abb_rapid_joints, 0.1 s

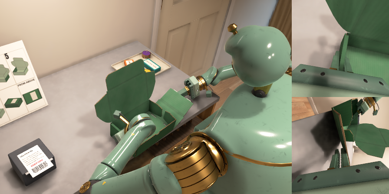R joints 65 64 -98 92 -17 41 -46, 464 -216 49, 29 88 -37, -1 39 92, 6. L joints 45 34 -70 119 48 -108 108, 455 123 27, 58 1 -81, 3 -100 0, 9. Torso joints 362. Base. Camera -131 626 954, 50 -55 -67, -68 -73 8
T_ROB_R: MoveAbsJ [65.3,63.7,-97.7,91.8,-17.2,41.0,-46.4], vmax, fine, tool0;
T_ROB_R: g_MoveTo 6.0;
T_ROB_L: MoveAbsJ [44.7,33.7,-70.1,119.0,48.4,-107.8,108.3], vmax, fine, tool0;
T_ROB_L: g_MoveTo 9.0;
Set_torso [361.9];
Set_base [0.0,0.0,0.0];

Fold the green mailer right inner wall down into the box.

T_ROB_R: MoveAbsJ [63.8,63.3,-94.8,95.1,-13.9,39.9,-46.7], vmax, fine, tool0;
T_ROB_R: g_MoveTo 46.0;
T_ROB_L: MoveAbsJ [44.5,33.7,-70.4,118.9,47.4,-107.3,108.3], vmax, fine, tool0;
T_ROB_L: g_MoveTo 0.0;
Set_base [0.2,0.0,0.0];
